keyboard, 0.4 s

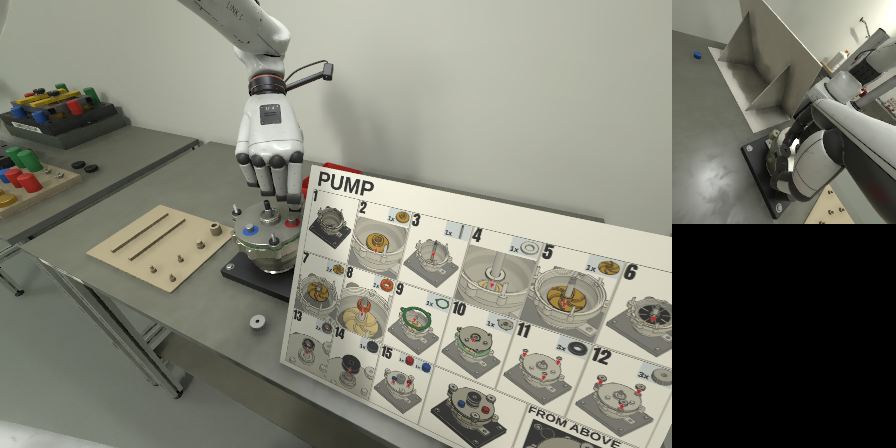R -93 337 482, 1 100 -6, 13 -6 -99, 8, tips 25 45 154, 25 86 156, 9 64 89, -14 61 80, -31 59 72. Camera 1321, -3 63 78, 100 5 0

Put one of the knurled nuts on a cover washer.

> r4 x8 index 1 -1 -1
